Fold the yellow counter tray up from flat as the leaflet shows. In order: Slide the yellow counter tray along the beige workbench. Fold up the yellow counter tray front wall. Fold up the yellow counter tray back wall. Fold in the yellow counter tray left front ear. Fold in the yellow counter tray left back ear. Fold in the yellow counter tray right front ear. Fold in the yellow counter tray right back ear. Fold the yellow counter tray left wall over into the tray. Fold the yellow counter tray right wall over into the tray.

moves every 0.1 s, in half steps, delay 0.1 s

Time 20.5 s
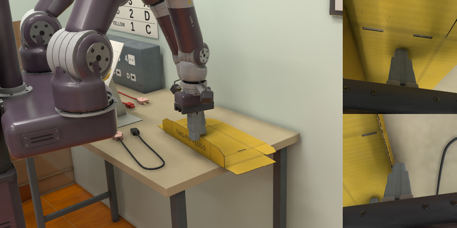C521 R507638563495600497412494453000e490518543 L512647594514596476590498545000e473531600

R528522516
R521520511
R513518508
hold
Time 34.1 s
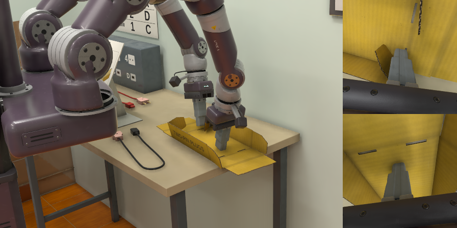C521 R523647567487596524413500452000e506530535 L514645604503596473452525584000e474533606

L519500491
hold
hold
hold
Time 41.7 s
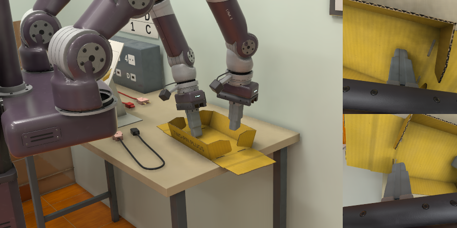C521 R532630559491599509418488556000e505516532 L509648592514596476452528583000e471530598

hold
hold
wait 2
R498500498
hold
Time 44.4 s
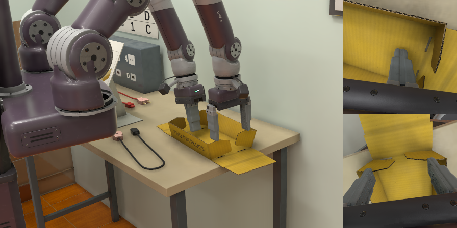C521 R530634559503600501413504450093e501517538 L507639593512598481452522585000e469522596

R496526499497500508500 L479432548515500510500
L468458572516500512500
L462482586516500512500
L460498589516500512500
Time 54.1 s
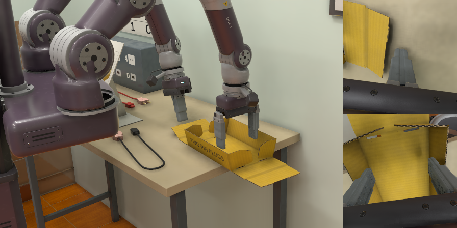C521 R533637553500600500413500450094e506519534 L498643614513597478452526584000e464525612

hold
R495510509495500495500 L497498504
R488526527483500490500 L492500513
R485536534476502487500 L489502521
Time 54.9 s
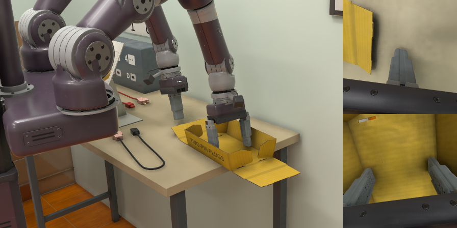C521 R530647560510598482413499451094e501529547 L496644621512597478452525584000e463525616

R500506498 L484502526502500500500
R495508503 L486502526
R490508513 L487504524502502502500
R485508520 L489504523
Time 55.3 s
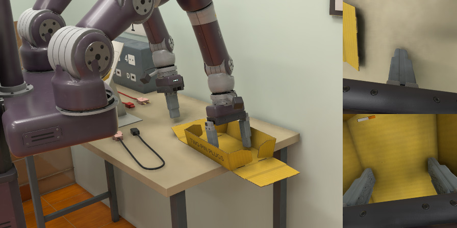C521 R530647561510598482413500451094e501530548 L493644627512597479452524584000e461526620

R482508526500500500500 L491500521502500500500
R480508532 L492500517
R478508531 L492500513502500500500
R478508531 L495500509
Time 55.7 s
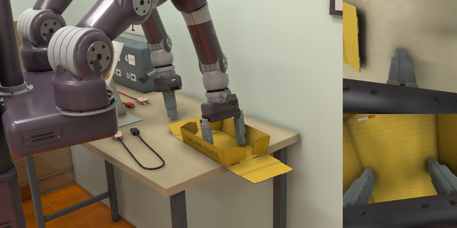C521 R527647567510598481413500451094e498531551 L491645631511597479452523585000e460527623

R478508531
R478508531
R480508532
R480508530
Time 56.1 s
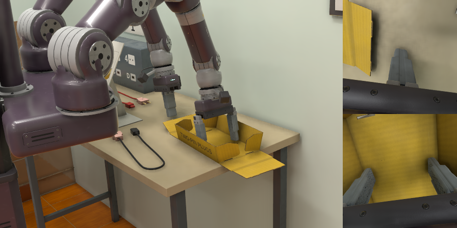C521 R523647574510598482413500451094e495532555 L490645632511597480452523585000e459527623

R482508526
R486508516
hold
hold
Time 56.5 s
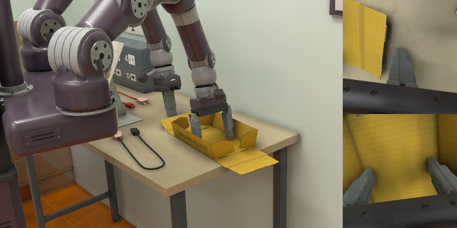C521 R520647579511598482413500451094e492533557 L490645632511597480452523585000e459527623

R498502498
R504480488505500505500
R511454475511502508500
R522436457517502508500
R530434440521500511500
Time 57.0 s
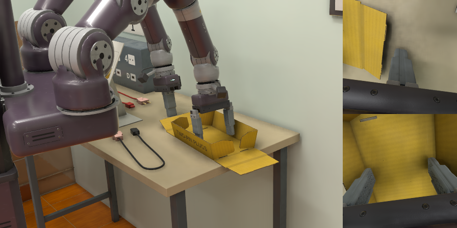C521 R521643577508599485413500451094e493528554 L490645632511597480452523585000e459527623

R538446430519500511500
R540464431513500510500
R530490442507500505500
R518512460
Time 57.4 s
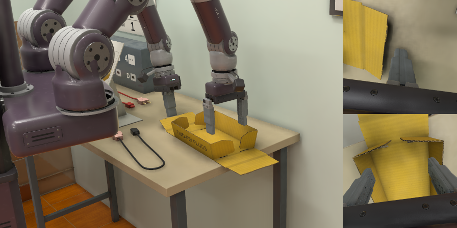C521 R529631563501600499413500451094e500516539 L490645632511597480452523585000e459527623

R507520481
R501518494 L498500498
R496514501 L503504494502502500500
R493516505 L509508491
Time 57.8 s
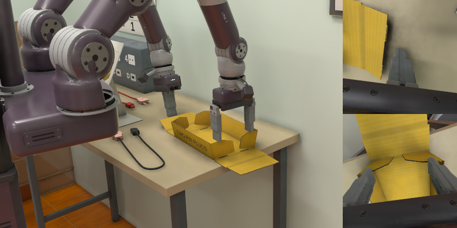C521 R532635558500600500413500451094e503517536 L490645632511597480452523585000e459527623

R493516505 L510510489
R494518503 L508510489
L503506492
L501500496
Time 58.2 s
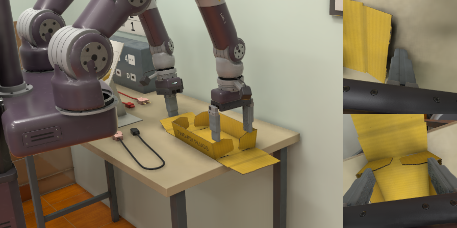C521 R531635559501600500413500452093e503518537 L492647630511598481453522585000e461529622

hold
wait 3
L502498500
L504498501
hold
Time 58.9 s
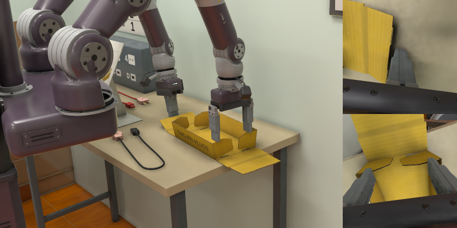C521 R531635559501600499413500452093e502518537 L492648629511598481453522585000e462529622

hold
hold
L503500490498500500500
R498520500 L508502485496498497500
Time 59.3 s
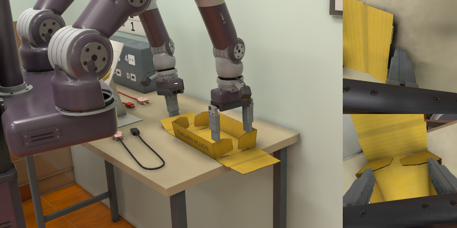C521 R531635559501600499413500452093e502518537 L493648629511597480453523585000e462530622

L508502485
L508498487
L508488487498500500500
L511476481496500499500
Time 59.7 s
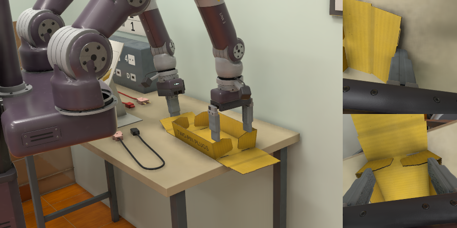C521 R531635559501600499413500451093e503518537 L494647627512597479452524584000e462529621

L516468474
R499520496 L518464468
L523460463
L526460457504500503500
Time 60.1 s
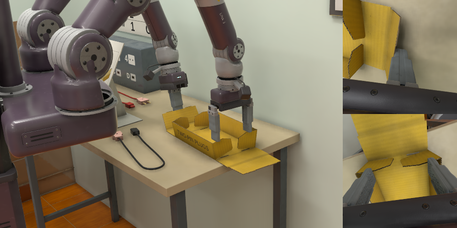C521 R531635559501600500412501452092e502518537 L497640622512597478452525584000e462524617

L526466457509500505500
L523474461511500508500
L516486474507502505500
hold
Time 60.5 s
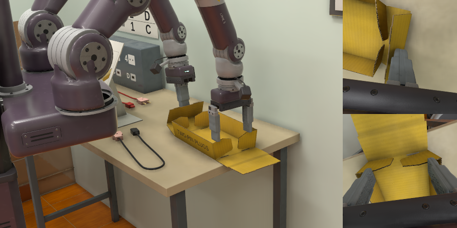C521 R531635559501600500412500452093e503518537 L501633614509598484451518586000e464518608

L502500498500500500500
R496520497
hold
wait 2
R496520501 L510498487506500503500
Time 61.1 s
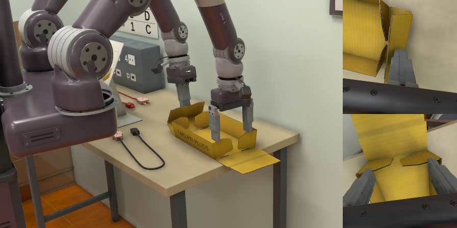C521 R531635559501600500412500452093e502518537 L502633613508598485452517586000e465517607

R495520503 L518498474511500506500
R495522507 L521496466513500508500
R493522509 L521496465515500508500
R492522511 L521498465515500508500
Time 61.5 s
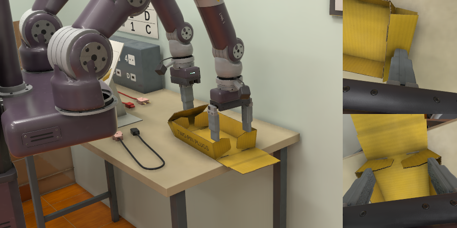C521 R530635561501600500413501452093e502518538 L505633608504600493451508587000e468516599

R492524511 L521502463515500508500
R495524509 L521508463509500507500
R495524509 L521510466
L513506480
